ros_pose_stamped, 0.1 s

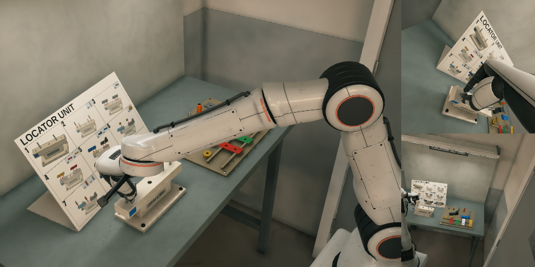R 640 259 107, 6 -26 -96, 99 -6 8, 0, tips 22 49 176, 23 77 179, 9 64 89, -14 61 80, -31 59 72. Camera -33 748 882, 52 -62 -58, -76 -65 0
pose: {position: {x: 0.6397, y: 0.2593, z: 0.1073}, orientation: {x: 0.726, y: 0.674, z: -0.065, w: 0.118}}
gripper: {position: 0.0003}
thumb: {thumb_x: 0.0216, thumb_y: 0.0490, thumb_z: 0.1765}
index: {index_x: 0.0234, index_y: 0.0774, index_z: 0.1789}
middle: {middle_x: 0.0089, middle_y: 0.0639, middle_z: 0.0891}
ring: {ring_x: -0.0144, ring_y: 0.0611, ring_z: 0.0795}
little: {little_x: -0.0310, little_y: 0.0591, little_z: 0.0720}

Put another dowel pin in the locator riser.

pose: {position: {x: 0.6397, y: 0.2593, z: 0.1074}, orientation: {x: 0.726, y: 0.674, z: -0.065, w: 0.118}}
gripper: {position: 0.0093}
thumb: {thumb_x: 0.0216, thumb_y: 0.0410, thumb_z: 0.1765}
index: {index_x: 0.0214, index_y: 0.0884, index_z: 0.1779}
middle: {middle_x: 0.0089, middle_y: 0.0629, middle_z: 0.0952}
ring: {ring_x: -0.0144, ring_y: 0.0581, ring_z: 0.0835}
little: {little_x: -0.0300, little_y: 0.0571, little_z: 0.0770}
